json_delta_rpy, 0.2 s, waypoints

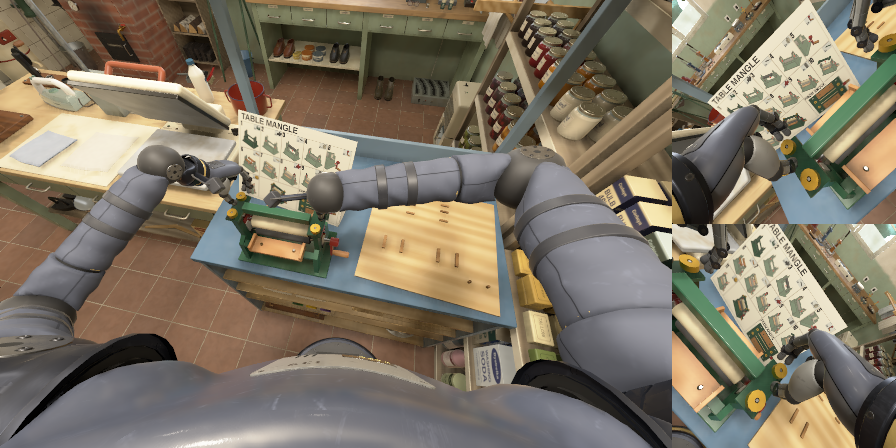R 481 67 223, 0 -1 -100, 98 18 0, 36, tips 15 22 125, 24 72 126, 6 72 125, -10 40 66, -21 39 59. L 517 294 223, -1 -1 -100, -91 40 1, 36, tips 15 -22 124, 24 -72 126, 6 -72 126, -10 -40 66, -21 -39 59. Base. Camera 117 4 747, 52 3 -85, 6 -100 0

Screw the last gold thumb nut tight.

{"right": {"position": {"x": 1.7, "y": -1.3, "z": -2.1}, "rotation": {"roll": 0.5, "pitch": 0.2, "yaw": 30.1}, "thumb": {"thumb_x": 0.1, "thumb_y": 0.0, "thumb_z": 0.0}, "index": {"index_x": 0.0, "index_y": -0.1, "index_z": 0.0}, "ring": {"ring_x": 0.0, "ring_y": 0.0, "ring_z": 0.1}, "little": {"little_x": 0.5, "little_y": -0.7, "little_z": -0.5}}, "left": {"position": {"x": 1.1, "y": -0.7, "z": -2.1}, "rotation": {"roll": 0.6, "pitch": -0.3, "yaw": 39.3}, "thumb": {"thumb_x": -0.1, "thumb_y": -0.1, "thumb_z": 0.0}, "index": {"index_x": 0.0, "index_y": -0.1, "index_z": 0.0}, "middle": {"middle_x": 0.0, "middle_y": 0.1, "middle_z": 0.0}, "ring": {"ring_x": -0.1, "ring_y": -0.2, "ring_z": -0.6}, "little": {"little_x": 0.4, "little_y": 0.0, "little_z": -0.3}}}
